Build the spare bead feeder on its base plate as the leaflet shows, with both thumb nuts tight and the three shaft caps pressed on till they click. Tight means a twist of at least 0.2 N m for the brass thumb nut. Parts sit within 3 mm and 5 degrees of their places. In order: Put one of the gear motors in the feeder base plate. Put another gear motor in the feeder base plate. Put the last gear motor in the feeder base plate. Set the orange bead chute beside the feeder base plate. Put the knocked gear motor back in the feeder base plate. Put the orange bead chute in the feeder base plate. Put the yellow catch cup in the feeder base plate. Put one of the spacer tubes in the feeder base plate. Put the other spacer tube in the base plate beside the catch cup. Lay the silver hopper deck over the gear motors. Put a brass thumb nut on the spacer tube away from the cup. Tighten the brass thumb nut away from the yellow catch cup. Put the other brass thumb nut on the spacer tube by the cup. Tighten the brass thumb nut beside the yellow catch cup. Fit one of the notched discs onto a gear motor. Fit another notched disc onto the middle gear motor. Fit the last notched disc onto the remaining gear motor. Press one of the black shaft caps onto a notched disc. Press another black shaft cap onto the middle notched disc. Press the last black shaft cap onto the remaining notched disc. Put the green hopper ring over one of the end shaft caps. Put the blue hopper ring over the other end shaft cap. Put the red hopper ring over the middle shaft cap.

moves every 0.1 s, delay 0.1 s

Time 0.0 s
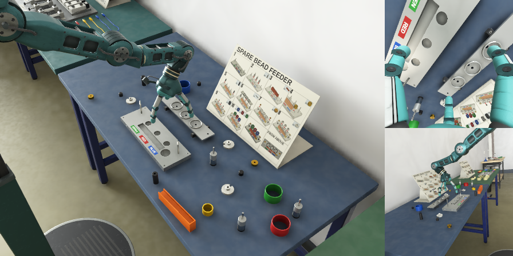C543 R477742539500600500575500567148t500416653i573542653m427542653e440660517

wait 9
R500500500500499500500
R499501500500496500500t500506500i495497500m505497500
R498502500500492500500t500512500i490494500m510494500
R498504501499487500500t500511500i490494500m510494500
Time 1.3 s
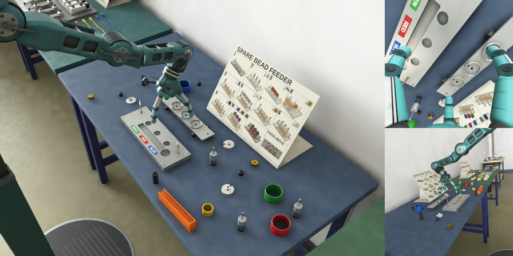C543 R477743539500600500572500570144t500420653i569540653m431540653e439660517

R498504501499483500500t500509500i491495500m509495500
R497504501500482500500t500506500i491495500m509495500
R498504500500482499500t500505500i491495500m509495500
R498503500499482499500t500505500i491495500m509495500
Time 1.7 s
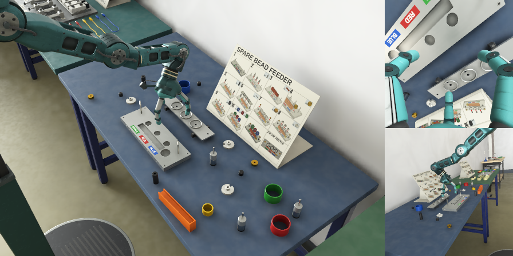C543 R476744540500600500553500585116t500432653i557533653m443533653e436663519

R498502500499482500500t500507500i491495500m509495500
R499502499500483500500t500508500i490494500m510494500
R499501499500483500500t500508500i490494500m510494500
R498500499500482500500t500508500i490494500m510494500
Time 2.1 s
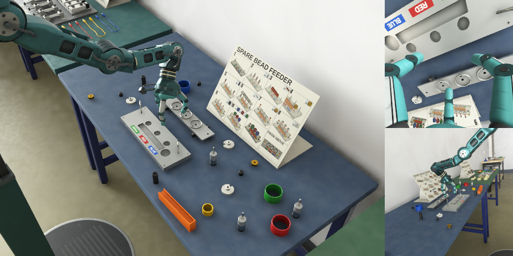C543 R476745539500600499528501596093t500441653i545526653m455526653e432668518

R498500499500482500500t500508500i490494500m510494500
R496500498499482500500t500508500i489494500m511494500
R495498498499482500500t500510500i495497500m505497500
R495497498500482500500t500512500i495497500m505497500
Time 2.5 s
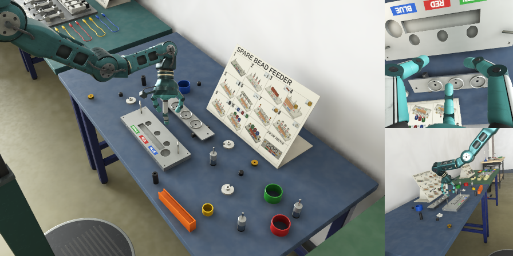C543 R475745539500600499501501600067t500451653i533519653m467519653e426674516

R494497497500482500500t500512500
R492497497500483500500t500504499i493496498m507496498
R490496497500483500500t500512496i482490493m518490493
R488495497500482500500t500503499i498499499m502499499
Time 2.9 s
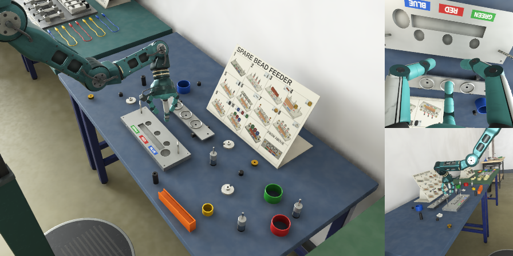C543 R472743538500600499475501597050t500463652i527516652m473516652e419680512

R487494496500482500500t500510498i493496498m507496498
R486494496500482500500t500498502i509505503m491505503
R484494496500482500500
R482494496500482500500
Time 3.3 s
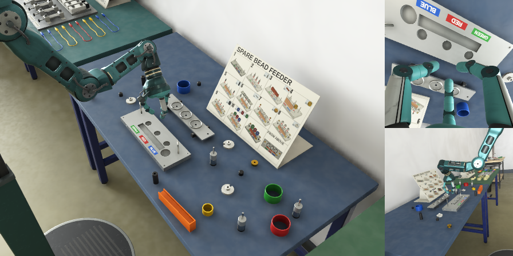C543 R466741536501600499449501586041t500469652i524514651m476514651e410687507

R482493496500483500500
R481493497500483500500
R480494497500483501500
R481495498500483501500
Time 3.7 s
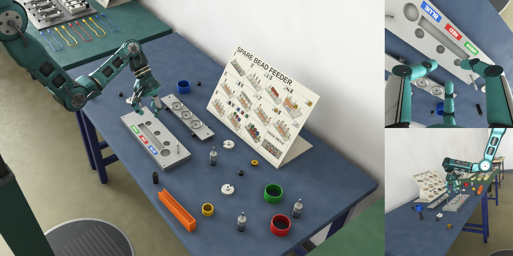C543 R457738535501600499429501570050t500467653i529516652m471517652e401692500

R483495499501485501500
R487496500501489500500
R491498500500492500500
R495499500
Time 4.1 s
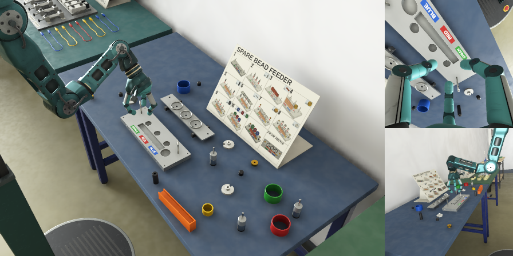C543 R451736534501600500416501554050t500467653i529517652m471517652e395694495

R498500500
hold
hold
B500500499
B500500492
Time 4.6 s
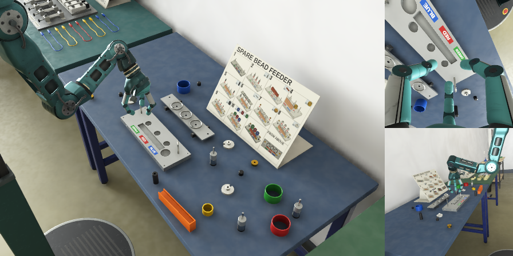C543 R450736534500600500415500552050t500467653i529517652m471517652e394695494

B500500480
R501500499 B500500465
B500500451
B500500440
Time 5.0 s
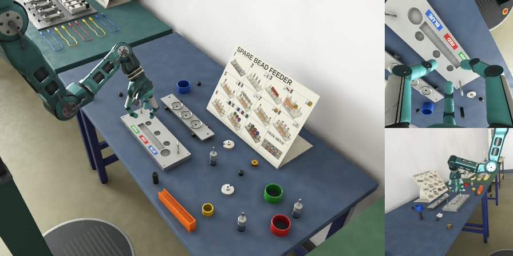C543 R455736528500600499419501559050t500467653i529517652m471517652e396694493

B500500432
B500500428
R500500499 B500500426
B500500428
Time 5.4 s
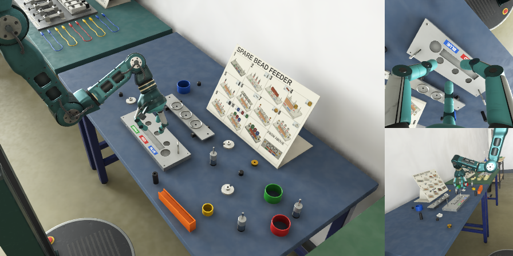C543 R466736508500600500433500574050t500467653i529517652m471517652e400695486

B500500432
B500500440
B500500450
R500500501 B500500463
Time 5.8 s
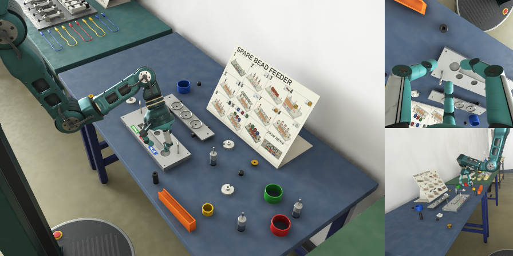C543 R472736487500600500449500586050t500467653i529517652m471517652e404695479

B500500477
R500499502 B501500492
B509500500
R500500501 B523500502
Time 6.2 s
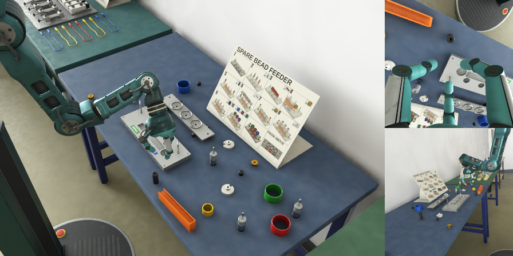C543 R474735481500600500454500589050t500467653i529517652m471517652e405694476

B537500501
B548500500
B556500500
B559500501
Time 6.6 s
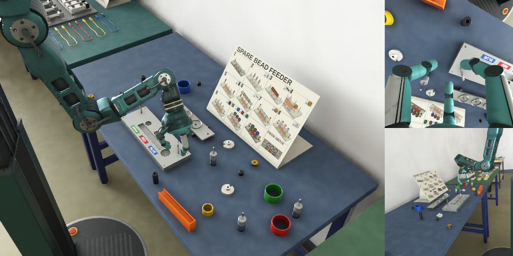C543 R490735485500600500453501588050t500467653i529517652m471517652e419695479

B557500501
B551500501
B540500500
B528500500
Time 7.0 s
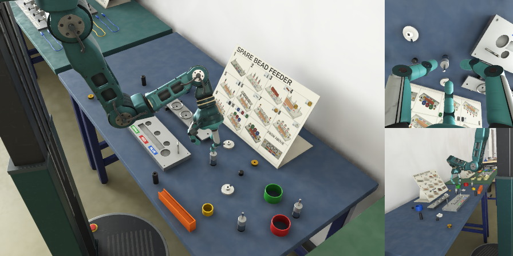C543 R514736490500600499453500588050t500467653i529517652m471517652e443694484

B513500500
hold
hold
hold
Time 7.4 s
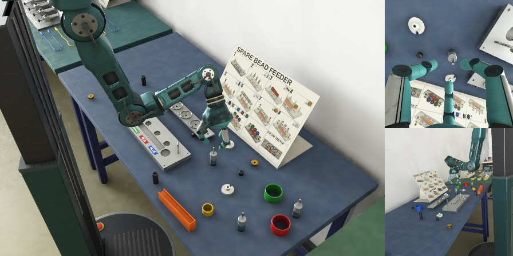C543 R519736491500600499453500588050t500467653i529517652m471517652e450694485

hold
hold
hold
hold
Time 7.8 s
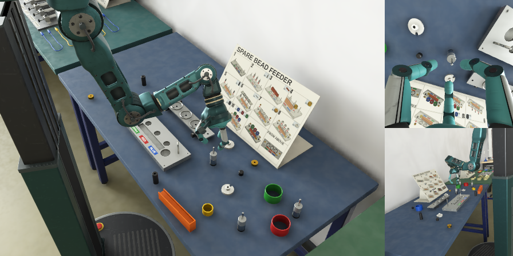C543 R519736491500600499453500588050t500467653i529517652m471517652e450695485

hold
R497511501500499500500t500502500i499500500m501500500
R496525503t500501500
R497536503500498500500t500505499i494497499m506497499
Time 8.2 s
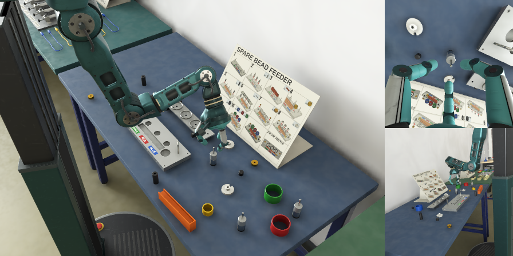C543 R518739491500600499453500588049t500468652i528516652m472516652e450695485

R497539503500497500500t500502500i499499500m501499500
R497534502t500503500i498499500m502499500
R498524500501499499500t500508498i491495497m509495497
R499512500501499499500t500502500i498499500m502499500
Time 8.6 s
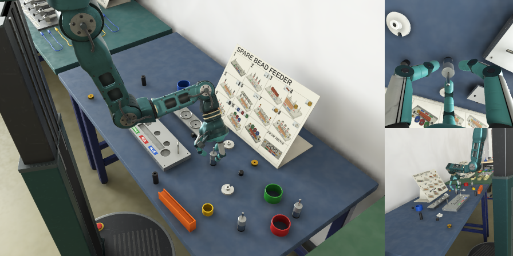C543 R517754492499600499450500587042t500471652i525515652m475515652e447695484

Rt500498500i502501501m498501501
R500500500t500496501
hold
Rt500502501i498499501m502499501
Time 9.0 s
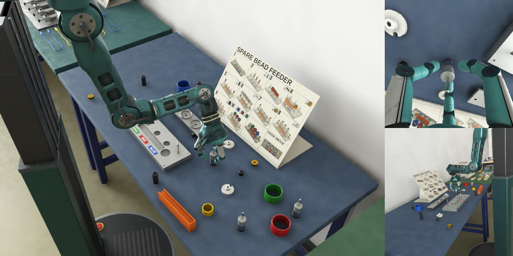C543 R517756492500600500449500586041t500471652i525514652m475514652e446695484

Rt500504500i496498500m504498500
Rt500505500
Rt500505500i495497500m505497500
Rt500505500
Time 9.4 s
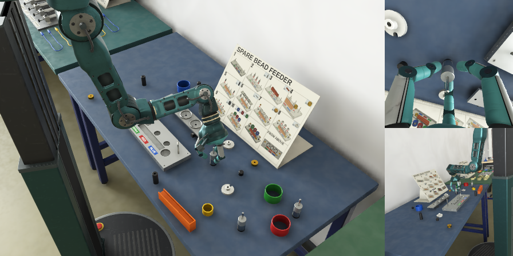C543 R517756492500600500449500586033t500476652i522513652m478513652e446695484

Rt500505500i496498500m504498500
Rt500505500i495497500m505497500
Rt500499500m501500500
Rt500499500i495497500
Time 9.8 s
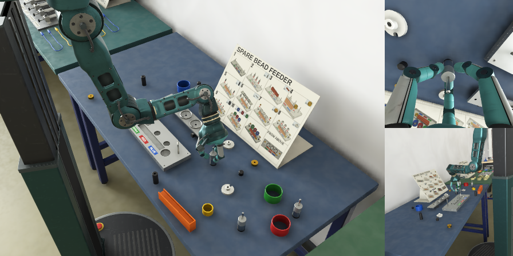C543 R517756492500600500449500586023t500480653i517510653m482511653e446695484

Ri495497499
Rt500503499i497498498m505497498
Rt500509497i491495495m511494495
R500499500500499500500t500513494i486492491m517490491
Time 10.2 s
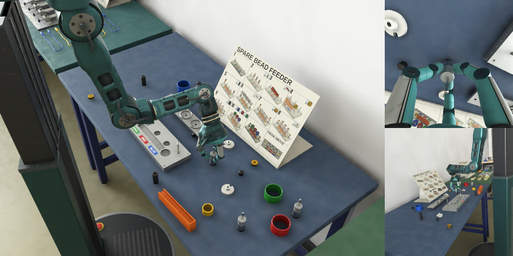C543 R517756492500600500449500586022t500480653i514508652m482511653e446695484

R496491503499496500500t500511495i487493493m515491493
R491482508500491500500
R481479516500486500500
R471481524500483500500t500511495i487493493m516491492
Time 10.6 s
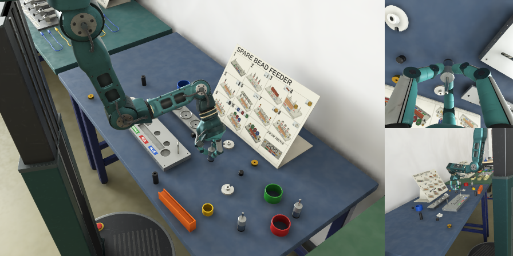C543 R514751495500600500441500581019t500481652i513507652m482510653e444696483

R465486528500481500500t500512494i485492491m518490490
R464490529500481501500t500514493i484491490m519489489
R463493529500481501500i483490490m520489488
R464494530501481501500t500514493
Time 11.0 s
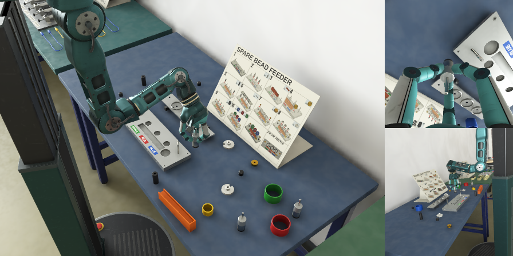C543 R499745507500600499421501562019t500481652i513507651m483510653e433697480

R464494530501481501500
R463493530501481500500
R463494530501481500500
R463494530500481501500
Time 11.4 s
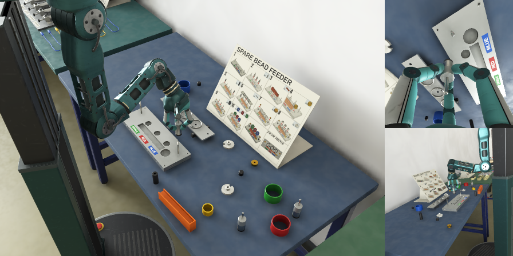C543 R483742520501600499407501537019t500481652i513507651m483510652e428697475

R463494530500481501500
R464495531501481501500
R463497531501481501500
R464501530500481501500
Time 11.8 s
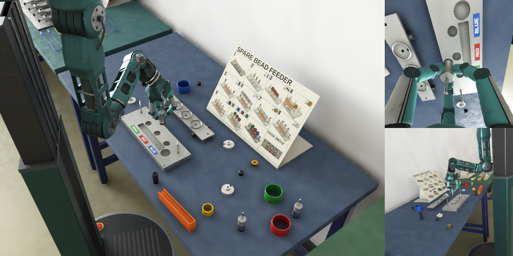C543 R467740532501600499400501509019t500481652i513507651m483510652e429697473

R469510526500482501500
R475517521501484501500
R484519513501488502500
R493517506501491501500
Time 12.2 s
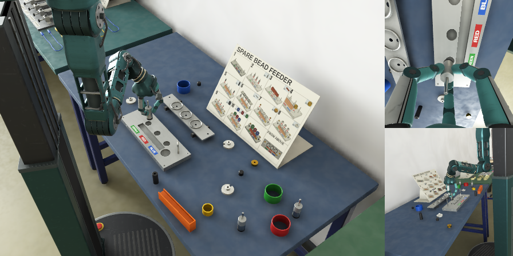C543 R455745542501600499401501484019t500481652i512507651m483510652e430697475

R498511502
hold
R500500500
Ri484491491m521489488
hold
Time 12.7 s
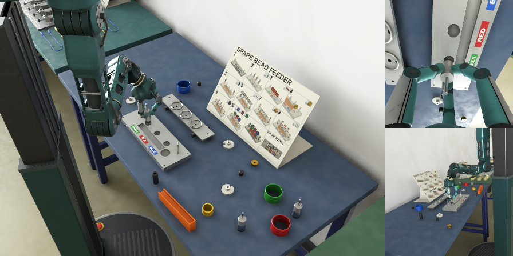C543 R454749543500600500402500478019t500481652i512507651m483510652e430697474

R500500497502500500500
R500501495504500500500
R500503496i484492491m521489488
R500504498m521489488
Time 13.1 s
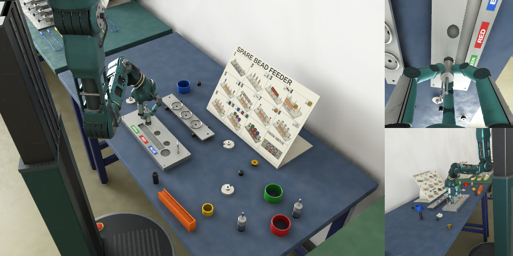C543 R454749542500600503402501478019t500481652i513507652m483510652e430697471

R500505499m521489488
R500505500m521489488
R500504500i484492491m521490488
R500504500i484492491m521490488
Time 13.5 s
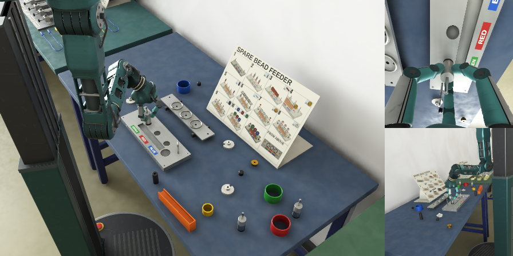C543 R454751542500600503402501479019t500481652i513507652m483510652e430697471

R500504500i484492491m521490488
R500504500i484492491m521490488
R500503500i484492491m521490488
Ri484492491m521490488
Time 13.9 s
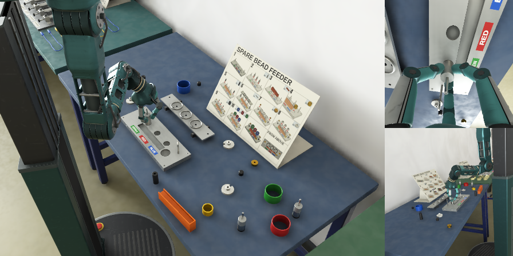C543 R454753542500600503402501478019t500481652i513507651m483510652e430697471

Ri484492491m521490488
Ri484492491m521490488
Rt500512495i487493493m517492491
Rt500504498i495497498m507497497
R500500500t500499500i501500500m499500500
R500499500t500499500
Rt500499500i502501500m499501500
R500498500t500498500i502501500m499501500
R500496500t500495500i505503500m496502500
R500486500t500489500i512507500m492505499
R501475500t500489500i513507501m491505500
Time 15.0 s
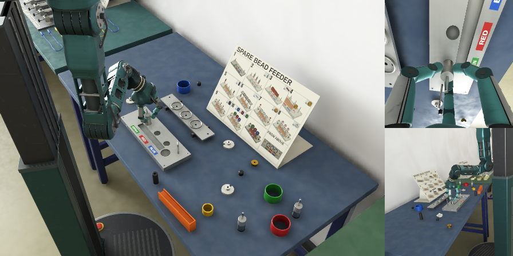C543 R454752542500600503402501479027t500477652i516509652m479512653e430697471

R503463497500502500500
R506456491500505500500i505503500m497502500
R515463479500507501500
R524476466499509501500
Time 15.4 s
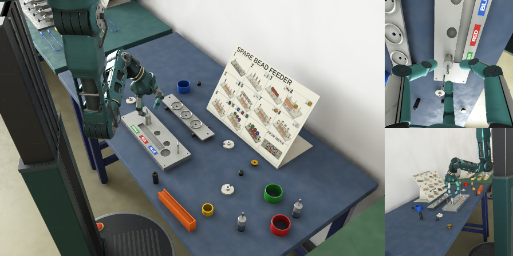C543 R455737540500600504402501482050t500466652i528516653m471517653e430697471

R529489458499510500500
R531498456499510500500
R531502455499510500500
R531503456499510500500
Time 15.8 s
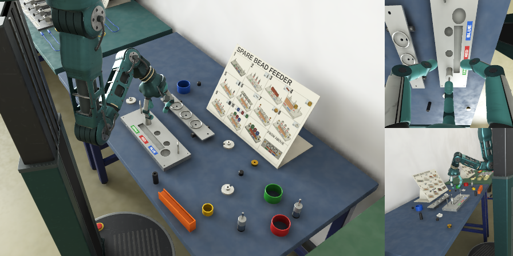C543 R467731524499600504400499496051t500466652i529517652m471517652e424696464

R531504456499510499500
R531505456499511499500
R532504456499511499500
R532504455499510499500
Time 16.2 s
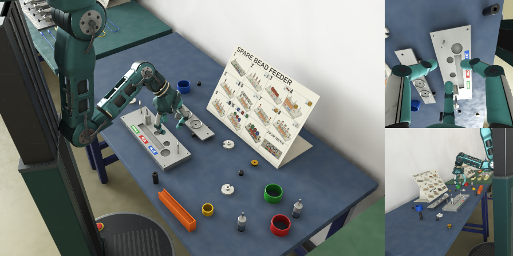C543 R480733505499600503401499511051t500466652i529517652m471517652e414695464

R532504455499510499500
R532504455498510500500
R532504455498510500500
R532504455499510499500
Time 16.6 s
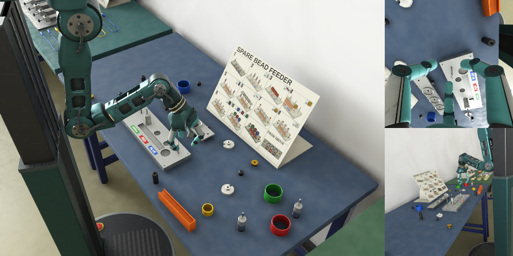C543 R493734485499600503403499526051t500466652i529517652m471517652e415696474

R532504455499510499500
R532504455498510500500
R532504455498511500500
R532504456499511499500
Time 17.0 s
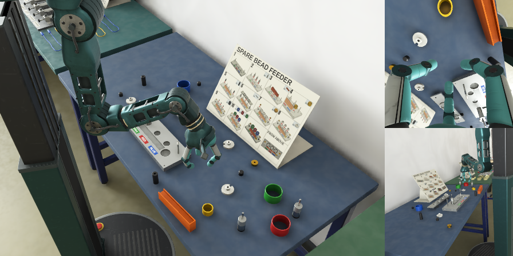C543 R507736466499600502408499540051t500466652i529517652m471517652e428697478

R532504456499510499500
R532504456498510500500
R531503456498510500500
R532503456499510499500
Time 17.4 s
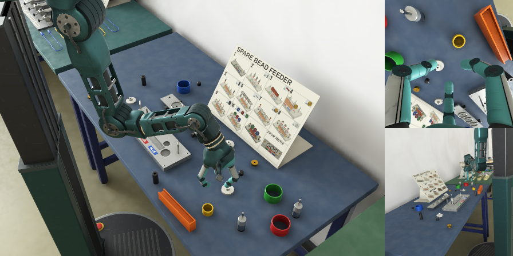C543 R520738447499600501416499554051t500466652i529517652m471517652e444696474

R530503459499509499500
R526503463499508500500
R520502471499507500500
R515501480499505499500
